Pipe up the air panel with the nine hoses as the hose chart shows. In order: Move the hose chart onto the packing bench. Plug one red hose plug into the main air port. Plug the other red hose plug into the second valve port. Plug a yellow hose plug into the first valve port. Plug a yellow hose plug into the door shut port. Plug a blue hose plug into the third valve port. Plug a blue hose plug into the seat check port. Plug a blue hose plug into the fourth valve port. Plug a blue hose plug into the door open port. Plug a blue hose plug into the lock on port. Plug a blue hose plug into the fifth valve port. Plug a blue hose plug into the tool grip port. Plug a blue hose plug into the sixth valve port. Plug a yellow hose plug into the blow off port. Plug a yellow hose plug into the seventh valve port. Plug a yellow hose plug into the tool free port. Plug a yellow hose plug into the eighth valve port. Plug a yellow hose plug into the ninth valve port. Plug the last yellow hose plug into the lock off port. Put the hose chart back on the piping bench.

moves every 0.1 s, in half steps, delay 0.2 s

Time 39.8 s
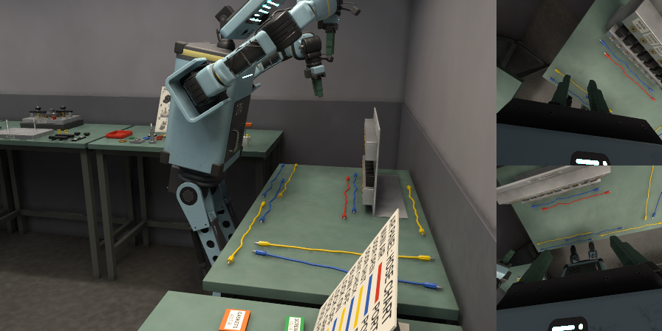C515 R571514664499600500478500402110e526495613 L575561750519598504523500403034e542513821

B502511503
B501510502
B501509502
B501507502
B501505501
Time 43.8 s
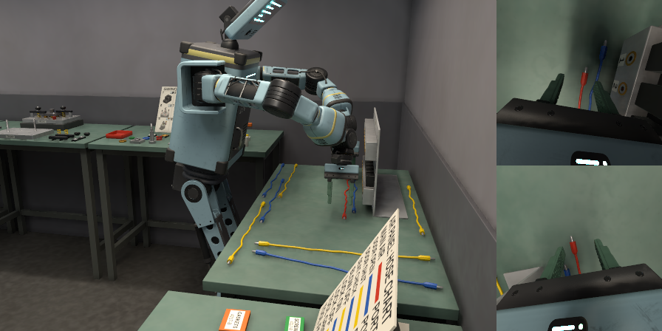C515 R576634610492594467403500523056e525544590 L601634717508594533597500475056e574546762

R502526500 L500528508500498500500
R502536500 L501538506
R500546500 L501548504
R500540502 L500540500
R500524500 L500524498
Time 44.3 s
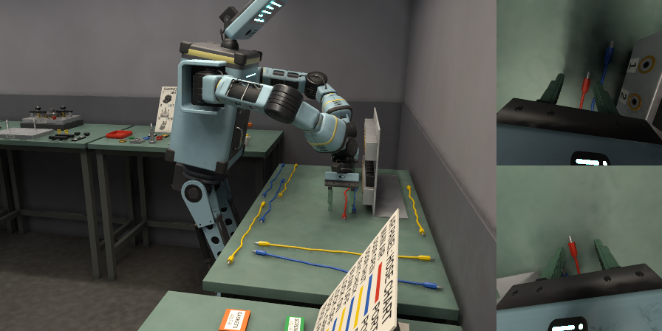C515 R576642610491594467403500524056e527548592 L601643720508594533597500477056e573550762

L500518498
R500514500
hold
hold
L499508494
L498502492
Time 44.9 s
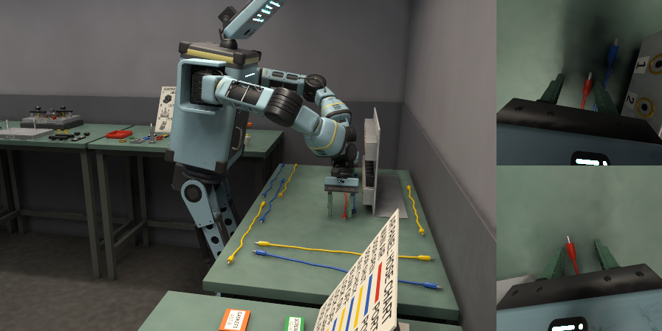C515 R576645611492594466403500524056e528551594 L601645720508594534597500477056e573553761

hold
R500514500502500500460 L498506490498500500460
R500514500502500500460 L498506490498500500460
R500514500502500500460 L499506494498500500460
R504514497502500500460 L502506498498500500468
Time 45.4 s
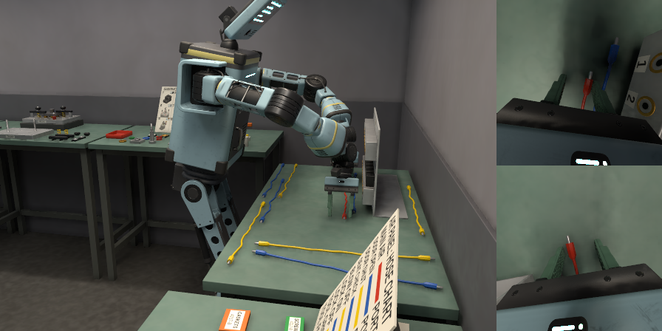C515 R576645611492594466403500524056e528551594 L601645719508594534597500477048e573553760

R503514495500500500472
hold
hold
hold
R493482506500494500500 L495476495500504500500
R490454520500484500500 L488444492500514500500
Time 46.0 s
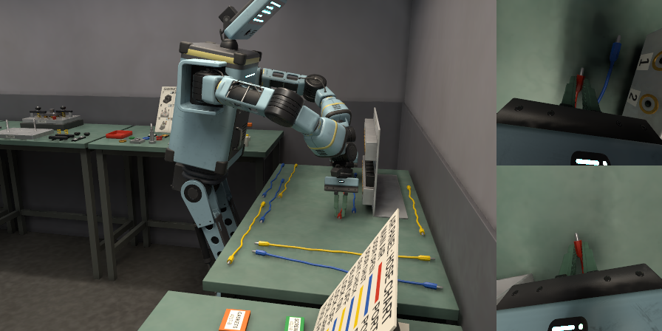C515 R576645611492594467403500524013e528551594 L600645718508594533597500477013e573553761

R502440551500460498500 L494420501500540500500
R511454583500438500500 L500418518500564500500
R523468610500428492500e529472533 L509420533502572502500
R534472624505428483500 L516416538502570502500e494422571
R531472630511432473500 L514416536500566502500e489426574
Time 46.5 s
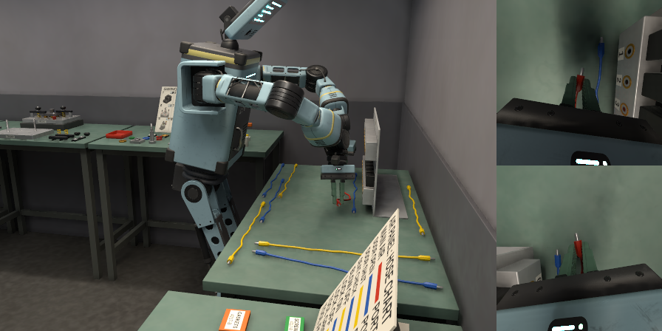C515 R577636621502594466400501496013e528545593 L598631719517594530587499451013e574541768

R526470634518434468500 L507416531500564502500
R520470637524436466500 L500420529502564502500
R519466639530438467500 L497418523500562500500
R515468640533440471500e501514506 L493422518500558502500
R512468638535444472500e504518509 L492426512502554502500
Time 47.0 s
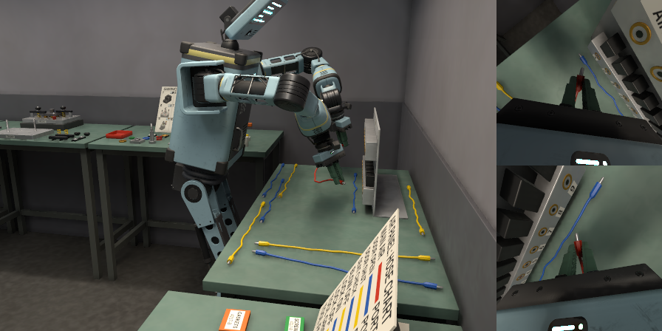C515 R584627656542590489425527440013e533541600 L601608728532594514541500409013e571523788

R512470636540446475500e504528509 L497430505502554502500
R516480627543446481500 L502448502500554502500
R536504595540458486500 L522484497500542502500
R554526562532472489500e502568520 L541520491500528500500
R556540533519486494500e506558527 L547538488500514500500
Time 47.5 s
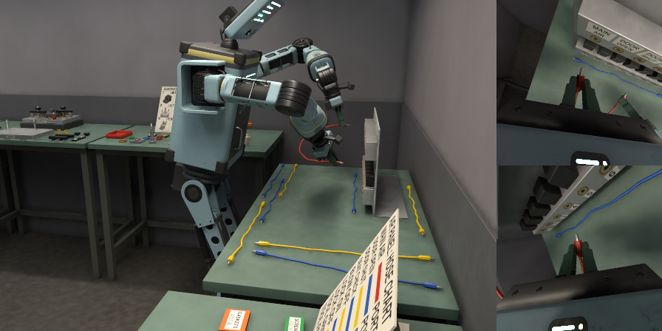C515 R588619692553573543473563428013e535547603 L600589731535594496490500401013e563513803

R548534515 L541534489500504500500
R527520504 L522520496
R508510500
hold
hold
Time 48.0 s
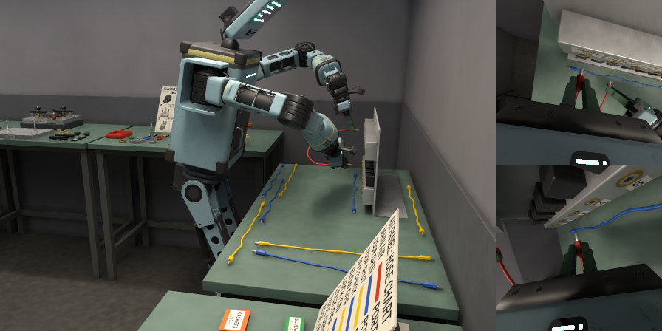C515 R600626703550562561486575435013e537557610 L609595729534594492477500403013e566518801

hold
hold
L502502500
R502502498
hold
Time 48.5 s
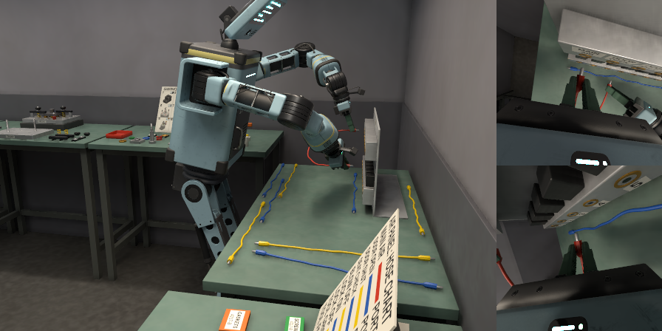C515 R600626702550562560485575435013e537557610 L609595729534594492477500403013e566518801

R500502500
hold
hold
R511506524 L515500495
R524510548 L529498492
R531512559 L533498493
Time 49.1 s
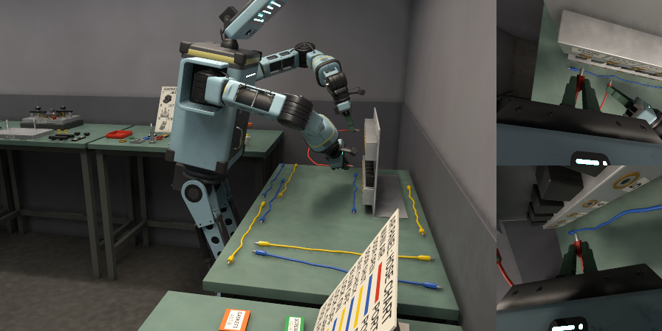C515 R600627702550562560485575435013e537557610 L610595729534594492477500403013e566519801

R530512555500502502500 L529500494
R527508543 L516502497
R526506527
R526504509
R524504499 L507500496
